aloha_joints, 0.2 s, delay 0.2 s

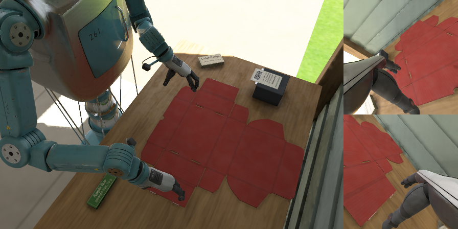R joints 12 34 -13 102 32 -63 5, 476 -294 862, 0 0 -100, 97 23 -1, 96, tips 15 -12 123, 21 106 124, 4 106 125. L joints 6 13 -45 125 -21 -97 54, 352 100 889, 0 0 -100, -97 -23 0, 96, tips 15 12 123, 21 -106 124, 4 -106 125. Torso joints 380. Base. Camera 635 -550 1689, -26 52 -81, 90 44 0
[0.112, 0.232, -0.784, 2.190, -0.364, -1.699, 0.949, 1.00, 0.015, 0.012, 0.123, 0.021, -0.106, 0.124, 0.004, -0.106, 0.125, 0.210, 0.590, -0.235, 1.781, 0.557, -1.108, 0.088, 1.00, 0.015, -0.012, 0.123, 0.021, 0.106, 0.124, 0.004, 0.106, 0.125, 0.380, 0.000, 0.000, 0.000]

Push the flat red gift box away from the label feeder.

[0.126, 0.230, -0.793, 2.236, -0.379, -1.739, 0.937, 1.00, 0.015, 0.012, 0.123, 0.021, -0.106, 0.124, 0.004, -0.106, 0.125, 0.214, 0.632, -0.240, 1.843, 0.571, -1.125, 0.133, 1.00, 0.015, -0.012, 0.123, 0.021, 0.106, 0.124, 0.004, 0.106, 0.125, 0.345, 0.000, 0.000, 0.000]
